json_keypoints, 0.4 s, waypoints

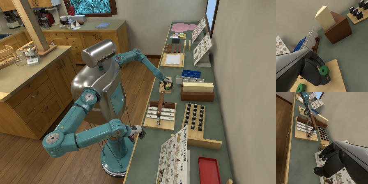R 358 -310 1074, 0 0 -100, 71 70 0, 33, tips 15 23 124, 22 70 125, 4 71 125. L 466 436 887, 0 0 -100, -89 -46 0, 35, tips 15 -22 124, 21 -72 125, 4 -71 125. Base. Camera 582 -832 1893, -25 73 -63, 96 25 -9
{"right": {"points": [357.8, -309.9, 1194.4, 339.5, -328.1, 1074.3, 377.0, -291.0, 1074.5], "thumb": [14.9, 22.8, 124.3], "index": [21.5, 70.4, 125.1], "middle": [4.1, 70.8, 125.1]}, "left": {"points": [465.8, 435.9, 1007.1, 441.8, 423.4, 887.0, 490.5, 448.6, 887.1], "thumb": [15.2, -21.7, 124.4], "index": [20.7, -71.6, 125.5], "middle": [4.2, -71.5, 125.1]}, "base": [0.0, 0.0, 0.000]}

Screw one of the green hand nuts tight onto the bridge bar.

{"right": {"points": [357.6, -309.7, 1194.2, 339.4, -327.8, 1074.1, 376.7, -290.9, 1074.3], "thumb": [14.7, 23.0, 123.9], "index": [21.6, 69.6, 125.6], "middle": [3.9, 70.7, 124.7]}, "left": {"points": [465.9, 436.0, 1007.1, 450.6, 428.0, 887.1, 481.7, 444.2, 887.2], "thumb": [15.7, -28.0, 123.6], "index": [20.7, -65.8, 125.5], "middle": [3.7, -68.0, 124.8]}}
